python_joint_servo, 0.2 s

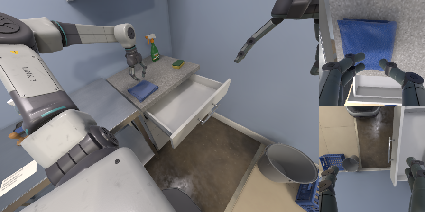R joints 142 2 -94 73 127 -98 -17, 557 97 1151, 0 0 -100, 0 100 0, 126, tips 0 -75 146, 12 74 147, -12 74 147. L joints 22 128 -32 88 -50 74 -20, 447 638 982, 0 0 -100, 100 1 0, 26, tips 0 22 145, 12 -21 147, -12 -21 147. Torso joints 156. Camera 185 75 1320, 36 59 -72, 73 -66 -18
right.servo_j([2.480, 0.027, -1.646, 1.278, 2.224, -1.703, -0.300])
right.gripper.move(0.126)
right.move_thumb(0.000, -0.075, 0.146)
right.move_index(0.012, 0.074, 0.147)
right.move_middle(-0.012, 0.074, 0.147)
left.servo_j([0.376, 2.231, -0.552, 1.540, -0.881, 1.284, -0.352])
left.gripper.move(0.026)
left.move_thumb(0.000, 0.022, 0.145)
left.move_index(0.012, -0.021, 0.147)
left.move_middle(-0.012, -0.021, 0.147)
torso.move(0.156)

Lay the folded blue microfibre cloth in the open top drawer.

right.servo_j([2.478, 0.029, -1.647, 1.283, 2.224, -1.700, -0.298])
left.servo_j([0.150, 2.184, -0.346, 1.395, -0.909, 1.413, -0.329])
left.move_thumb(0.000, 0.023, 0.146)
left.move_middle(-0.012, -0.022, 0.146)
torso.move(0.157)
